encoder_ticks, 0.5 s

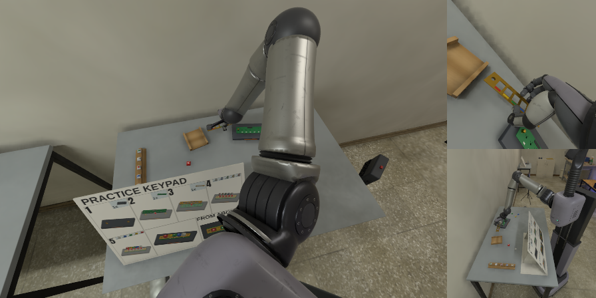R joints 139 47 -20 113 15 28 -33, 412 -420 65, 1 0 -100, 81 -59 0, 13, tips 14 20 91, 14 55 92, 5 37 58, -8 35 52. Torso joints 840. Base. Head -50 60. Camera 94 -54 677, 33 -38 -86, -76 -65 0
3627,2588,1825,3330,2213,2364,1676,13,14,20,91,14,55,92,5,37,58,-8,35,52,840,0,0,2048,1484,2725

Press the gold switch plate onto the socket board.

3801,2683,1587,3333,2124,2351,1716,12,14,21,90,14,53,91,5,37,59,-8,35,52,839,0,0,2048,1484,2724
